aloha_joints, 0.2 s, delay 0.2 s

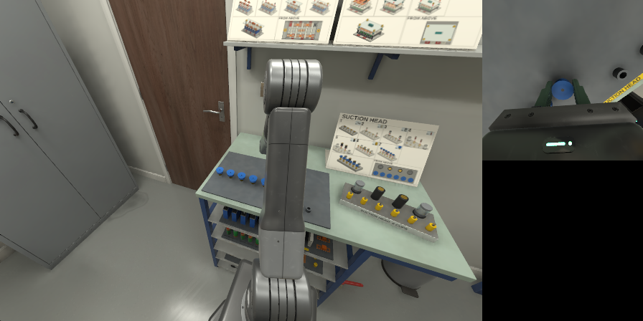R joints -18 39 95 0 46 62, 515 78 913, 0 0 -100, -70 -71 0, 38. Torso joints 480. Base. Camera -88 31 1533, 73 28 -63, 36 -93 0
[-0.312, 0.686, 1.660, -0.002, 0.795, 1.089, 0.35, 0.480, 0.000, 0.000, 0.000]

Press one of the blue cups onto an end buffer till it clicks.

[-0.270, 0.574, 1.632, -0.002, 0.933, 1.051, 0.27, 0.480, 0.000, 0.000, 0.000]
